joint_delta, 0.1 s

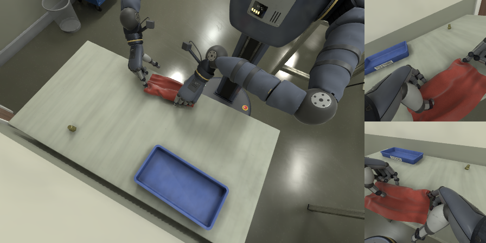R joints 22 84 -46 116 96 -28 19, 433 -281 901, -13 53 -84, 98 17 -5, 71, tips 15 -12 123, 15 104 124, 6 43 75, -10 40 66, -22 39 60. L joints 80 6 -103 107 -145 78 -60, 450 -129 901, 1 -31 -95, -100 -5 0, 31, tips 15 -15 124, 15 -78 125, 6 -43 74, -10 -40 66, -22 -39 59. Torso joints 707. Camera 756 48 1536, -33 -16 -93, -54 84 5

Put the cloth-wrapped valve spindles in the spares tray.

R497506505485540497460482t501517501i500488501m500500500r500500500l500500499 L500500500500500500500501t500500500i500500500m500500500r500500500l500500500
